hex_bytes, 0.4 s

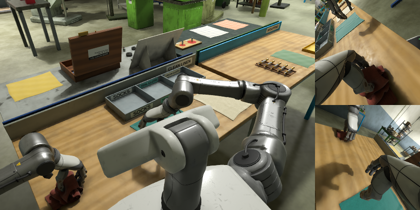R -24 642 692, 0 100 0, -98 0 22, 59, tips 12 13 134, 25 88 136, 7 88 135, -12 89 131. L -333 723 511, -18 97 -16, -72 -25 -65, 43, tips 14 -20 134, 25 -79 135, 7 -80 135, -12 -79 131. Base. Camera 755, -1 58 82, 100 1 0

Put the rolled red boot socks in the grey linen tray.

8008008008008008006D680080080080080080080080080080080080080283180F800800800B8280A7B480280084E8017FF851800800851800800800800
